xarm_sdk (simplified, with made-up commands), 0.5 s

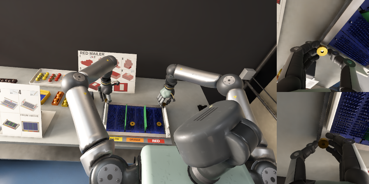R 627 -67 45, -3 -1 -100, -28 96 0, 25, tips 0 -21 145, 23 16 146, 0 22 147, -23 15 146. L 628 330 44, -5 0 -100, -87 -50 4, 26, tips 0 20 144, 23 -17 146, 0 -23 147, -23 -17 146. Base. Camera -83 214 806, 73 -9 -68, -2 -99 11
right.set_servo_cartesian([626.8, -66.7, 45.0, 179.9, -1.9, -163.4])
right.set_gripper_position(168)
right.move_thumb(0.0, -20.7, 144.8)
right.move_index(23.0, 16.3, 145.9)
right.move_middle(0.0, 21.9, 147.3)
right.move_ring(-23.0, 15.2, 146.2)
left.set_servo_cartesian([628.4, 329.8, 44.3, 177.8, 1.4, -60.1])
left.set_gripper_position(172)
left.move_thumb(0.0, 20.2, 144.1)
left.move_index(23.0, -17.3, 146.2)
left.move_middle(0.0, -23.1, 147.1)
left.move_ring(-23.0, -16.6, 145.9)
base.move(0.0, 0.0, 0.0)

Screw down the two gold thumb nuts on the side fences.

right.set_servo_cartesian([624.0, -66.3, 45.3, 181.3, -1.6, -219.2])
right.set_gripper_position(47)
right.move_thumb(0.0, 6.0, 133.0)
right.move_index(23.0, 3.4, 142.0)
right.move_middle(0.0, -1.6, 139.4)
right.move_ring(-23.0, 3.1, 141.5)
left.set_servo_cartesian([629.6, 330.6, 44.7, 177.3, -0.9, -115.4])
left.set_gripper_position(46)
left.move_thumb(0.0, -9.9, 129.6)
left.move_index(23.0, -7.6, 143.3)
left.move_middle(0.0, 3.9, 137.1)
left.move_ring(-23.0, -1.4, 141.0)
base.move(-0.1, 0.0, 0.0)
